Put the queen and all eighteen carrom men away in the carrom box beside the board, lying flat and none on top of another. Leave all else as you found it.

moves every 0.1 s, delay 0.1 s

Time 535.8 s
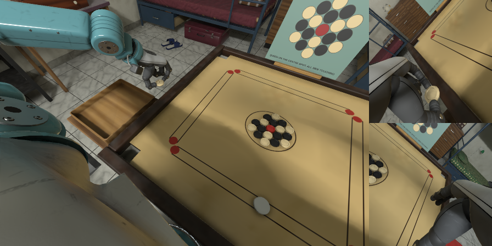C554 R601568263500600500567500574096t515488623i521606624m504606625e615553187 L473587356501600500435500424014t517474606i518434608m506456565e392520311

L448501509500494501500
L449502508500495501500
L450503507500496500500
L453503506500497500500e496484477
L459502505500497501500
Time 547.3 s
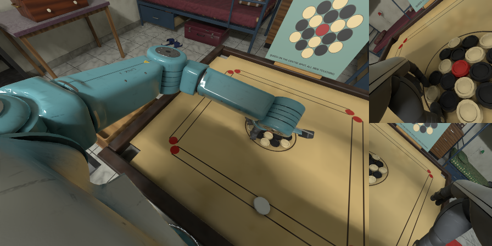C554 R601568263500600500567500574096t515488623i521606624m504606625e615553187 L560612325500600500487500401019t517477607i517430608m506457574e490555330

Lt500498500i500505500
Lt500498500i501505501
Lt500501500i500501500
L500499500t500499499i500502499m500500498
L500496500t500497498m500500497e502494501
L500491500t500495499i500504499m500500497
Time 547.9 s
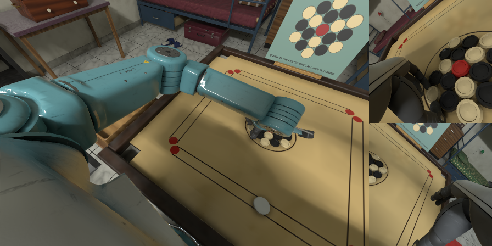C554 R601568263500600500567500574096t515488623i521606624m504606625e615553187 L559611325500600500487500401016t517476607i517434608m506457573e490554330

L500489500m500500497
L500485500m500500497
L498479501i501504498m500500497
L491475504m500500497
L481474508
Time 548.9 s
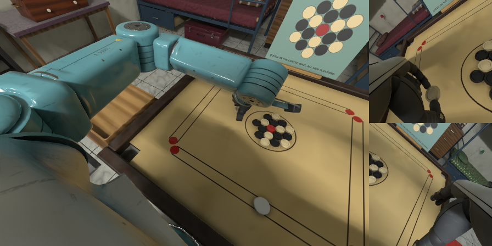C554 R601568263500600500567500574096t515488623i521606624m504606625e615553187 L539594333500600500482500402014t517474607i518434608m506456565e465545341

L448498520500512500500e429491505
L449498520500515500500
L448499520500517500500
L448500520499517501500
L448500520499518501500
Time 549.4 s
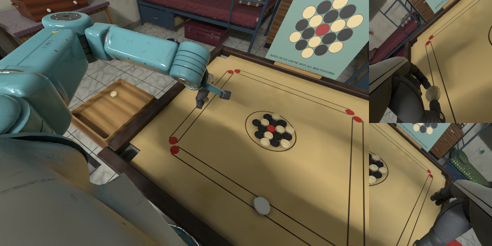C554 R601568263500600500567500574096t515488623i521606624m504606625e615553187 L511593343500600500457501410014t517474607i518434608m506456565e425541338

L448500520500519500500
L448500520500520500500
L448500520500520500500
L449500520500519500500
L449500520500518500500
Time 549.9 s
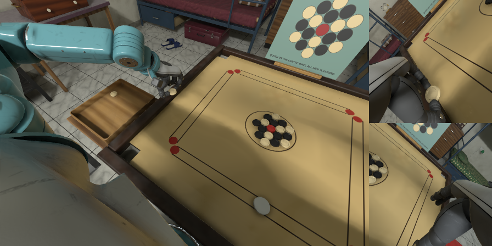C554 R601568263500600500567500574096t515488623i521606624m504606625e615553187 L484593353500600500429500430014t517474607i518434608m506456565e395535316

L448500521500517500500e476495467
L448501521500516500500
L449502520500515500500
L449502519500512500500
L449504519500509500500e494505489
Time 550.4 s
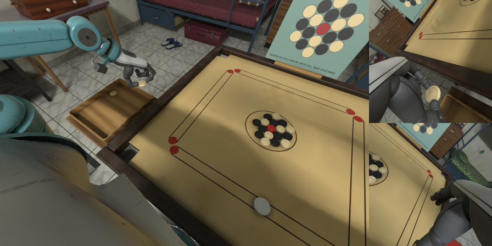C554 R600567263500600500567500574096t515488623i521606624m504606625e615552187 L456593364500600500412500452014t517474607i518434607m506456565e385532303

Re499498498 L449508519500506501500
L451513518500504501500
L457520515e500507501
L470530512
L483534507
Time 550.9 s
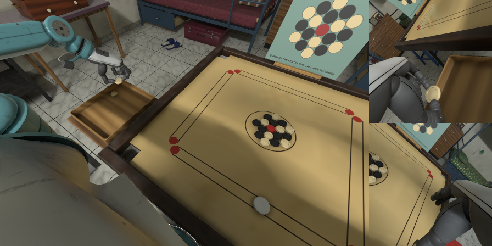C554 R601568263500600500567500574096t515488623i521606624m504606625e615553187 L432600373500600500409500459014t517474607i518434607m506456565e385536302

L493532503
L498526501
L500519500
L500512500
hold
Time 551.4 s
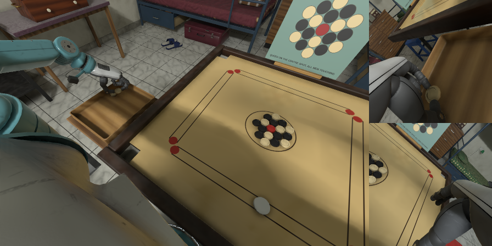C554 R601568263500600500567500574096t515488623i521606624m504606625e615553187 L429614374500600500409500459014t517474607i518434607m506456565e387538306

hold
hold
L500504499500498500500
L500508498500496500500
L500510498500496500500
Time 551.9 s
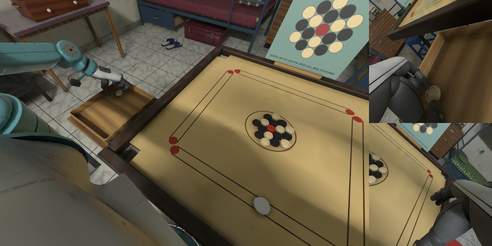C554 R601568263500600500567500574096t515488623i521606624m504606625e615553187 L429617374500600500410500457014t517474607i518434607m506456565e387538306

L500509498500497500500
L500507499t501497498i500504499m500500499
L500505500
L500504500
L500503500
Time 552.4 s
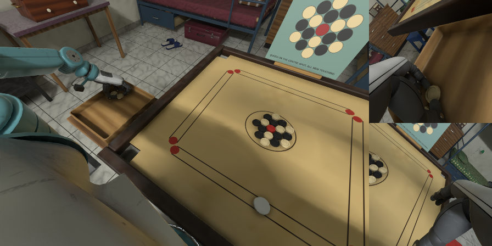C554 R601568263500600500567500574096t515488623i521606624m504606625e615553187 L429620374500600500411500454014t518474606i517434608m506456565e387538306

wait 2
Lt500499499i500502499
Lt499500500i500501500
Lt500501500i500499500
Lt500502500i500498500
Lt500503500i500497500
Lt499503500i499497500
Lt499504500i499495501
Lt500502500
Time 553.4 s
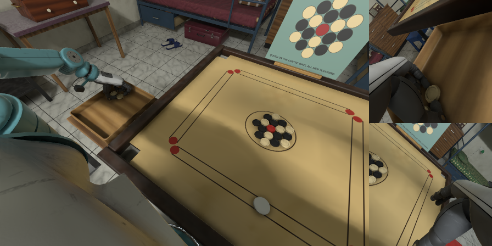C554 R601568263500600500567500574096t515488623i521606624m504606625e615553187 L429620374500600500411500455019t518477606i517431607m506456565e387539306

Li499496501
hold
Li499497501
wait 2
L500498500
L500494500
L500486500m500500502
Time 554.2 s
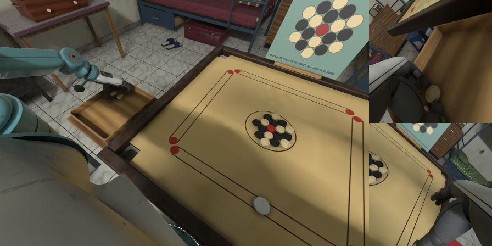C554 R601568263500600500567500574096t515488623i521606624m504606625e615553187 L429620374500600500411500455023t518479606i516426608m506456565e387538306

L499480500t499500500i500501500m500501505
L500472501i500502499m500500506
L503466500m500500506
L513462497m500500504
L523462493500499500500m500500503
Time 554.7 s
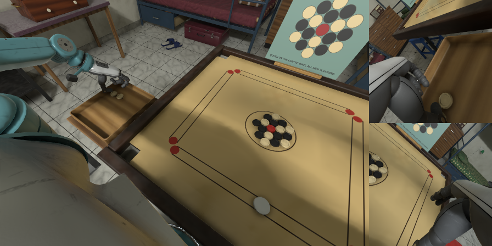C554 R601568263500600500567500574096t515488623i521606624m504606625e615553187 L430606374500600500411500454022t517479606i517427607m506456572e385535301

L536470489500498500500e498495496
L545481485500497500500m500500501
L550489484500496499500
L551494484500495499500t500502500i500498500
L552496484500495499500
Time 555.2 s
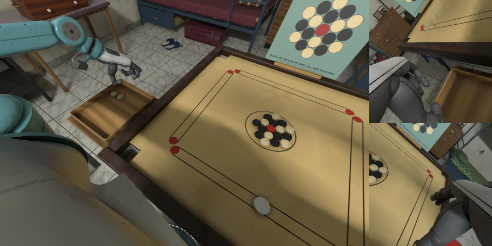C554 R601568263500600500567500574096t515488623i521606624m504606625e615553187 L451594367500600500413500450022t517479606i517427607m506456574e386532303

L552498483499494499500
L552499483499493499500
L551500483500492500500
L551500484500492500500
L551499484500492499500t499500500
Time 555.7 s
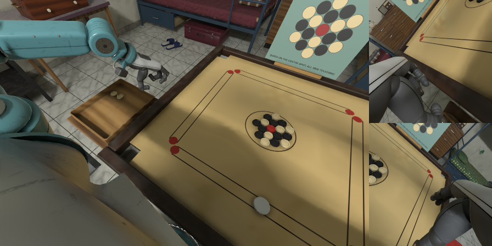C554 R601568263500600500567500574096t515488623i521606624m504606625e615553187 L478593358499600500420500440025t517481606i517425607m506456574e395534317

L551499484500492499500
L551499484500491500500
L551500484500491500500e547510533
L551499484500492500500
L550499484500493500500
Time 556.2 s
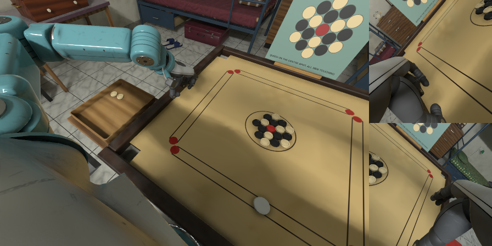C554 R601569263500600500567500574096t515488623i521606624m504606625e615553187 L506594350500600500430500429025t516481606i517425607m506456574e418541334

L551501484500494500500e558509522
L552501484500495499500
L551500484501495499500
L551500483501496500500
L551501484500497500500e559503502
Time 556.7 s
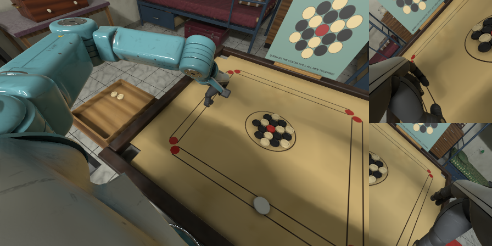C554 R601568263500600500567500574096t515488623i521606624m504606625e615553187 L533594341500600500438500422025t516481606i517425607m506456574e450546342

L551503484500498500500
L550505485
L547508485
L542512486
L530519490e529508489
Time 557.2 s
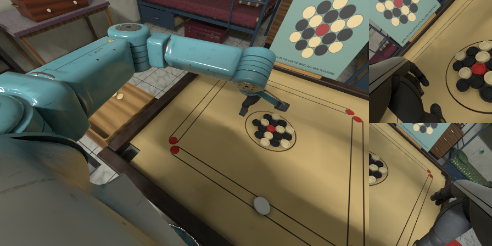C554 R601568263500600500567500574096t515488623i521606624m504606625e615553187 L559596333499600500440499420025t516481606i517425607m506456574e477548338

L519524494
L508523498
L502520499
L499517500
L500514500
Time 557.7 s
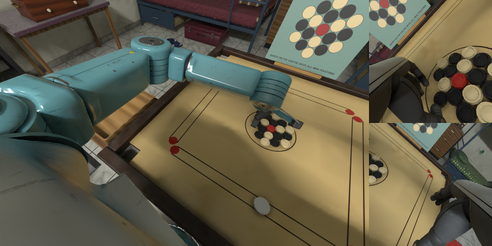C554 R601568263500600500567500574096t515488623i521606624m504606625e615553187 L566607331500600500440500420025t516481606i517425607m506456574e481553335

L500511500
L500508500
L500505500
L500504500
hold
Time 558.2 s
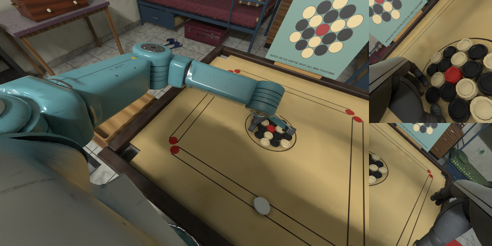C554 R601568263500600500567500574096t515488623i521606624m504606625e615553187 L566611331500600500440500420025t516481606i517425607m506456574e481555334

hold
Lt501498500i500502500
Lt501496500i500505500
hold
Li500504501
Li500504501
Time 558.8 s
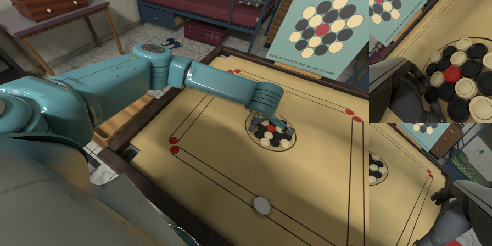C554 R601568263500600500567500574096t515488623i521606624m504606625e615553187 L566612331500600500440500420019t517477606i517430607m506456574e481556334

Lt500497500i500504501
Lt500497500i500505500
Lt500501500i500501500
Lt500499499i500502499m500500499
Lt500498499i500503499m500500497
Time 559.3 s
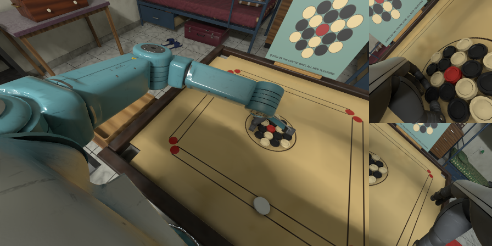C554 R601568263500600500567500574096t515488623i521606624m504606625e615553187 L566612331500600500440500420016t517476607i517433608m506456574e481556334

Lt500496499
Li500504499m500500497
Lt500497499m500500497
Lm500500497
Lm500500497
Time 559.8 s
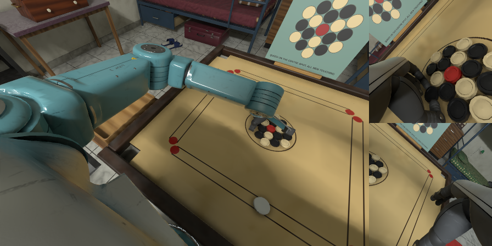C554 R601568263500600500567500574096t515488623i521606624m504606625e615553187 L566612331500600500440500420014t517474606i517433607m506456569e481556334

hold
L500499500m500500497
L500495500
L500491500
L500488500
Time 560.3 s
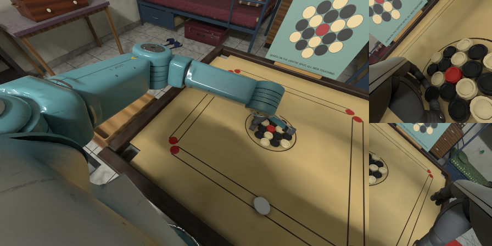C554 R601568263500600500567500574096t515488623i521606624m504606625e615553187 L566610331500600500440500420014t517474606i517433608m506456565e481555335

L499485500e499489503
L498479501
L491475503
L480474506
L467478510
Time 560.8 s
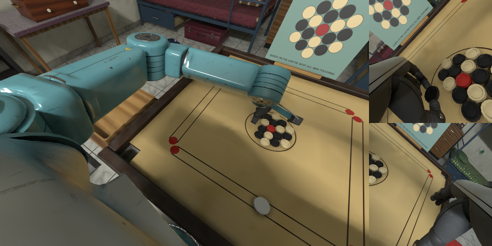C554 R601568263500600500567500574096t515488623i521606624m504606625e615553187 L561599332500600500440500420014t517474606i517433608m506456565e477549338

L457483513500501500500
L450489515500503500500e446490512
L447493515499504500500
L446496516499506501500
L447498516500507501500
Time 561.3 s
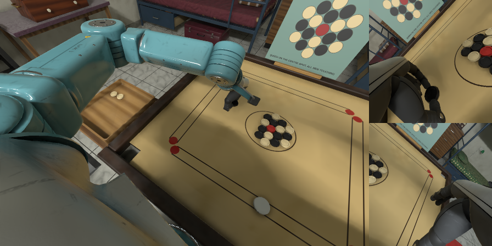C554 R601568263500600500567500574096t515488623i521606624m504606625e615553187 L536593339501600500435500424014t517474606i517433608m506456565e449545342

L447500516500508501500
L446500516500509501500
L446500516499510500500
L447501516499510500500
L447501517500510500500
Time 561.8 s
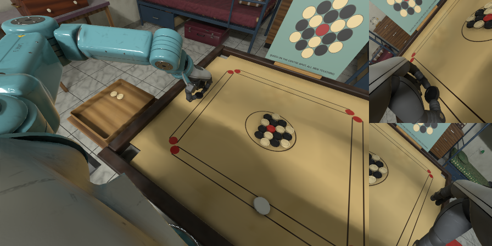C554 R601568263500600500567500574096t515488623i521606624m504606625e615553187 L507593348500600500423500436014t517474606i517433608m506456565e415541333

L446499517500510500500
L445499517500510500500
L446500517500510501500
L446501516500510501500e470491467
L446502516500509500500
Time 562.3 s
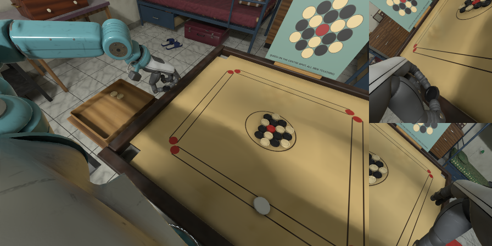C554 R601568263500600500567500574096t515488623i521606624m504606625e615553187 L479593357500600500413500451014t517474606i517433608m506456565e393534315

L447502516500508500500
L447503516499508501500
L448505516499507501500e489501481
L447507516500505500500
L451515514
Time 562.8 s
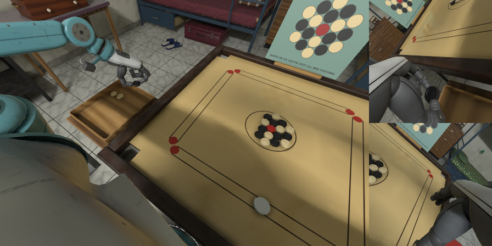C554 R600567263500600500567500574096t515488623i521606624m504606625e615552187 L450594365500600500408500462014t517474606i517433608m506456565e385532302

L457525513
L468535509500501501500
L484539506
L495536502
L499531500
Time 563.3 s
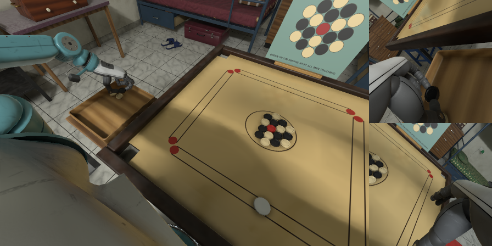C554 R601567263500600500567500574096t515488623i521606624m504606625e615552187 L436611369500600500407500463014t517474606i517433608m506456565e386535304

L499523500
L500516500
L500510500
L501506500
L500504500
